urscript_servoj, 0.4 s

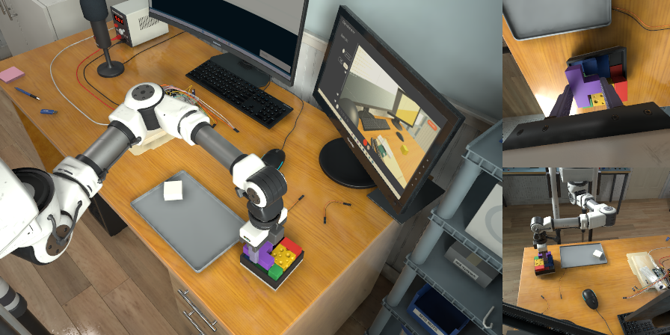R joints -21 98 88 115 82 88 -6, 594 -269 830, 0 0 -100, 100 4 0, 49. Torso joints 527. Base. Camera 183 -597 1661, 51 46 -73, 68 -73 2
servoj([-0.3614, 1.7134, 1.5401, 2.0040, 1.4276, 1.5355, -0.1128])
rq_move(141)
set_torso([0.527])
set_base([0.000, 0.000, 0.0000])

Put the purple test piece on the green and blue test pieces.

servoj([-0.3601, 1.7003, 1.5623, 2.0068, 1.4484, 1.5208, -0.1148])
rq_move(169)
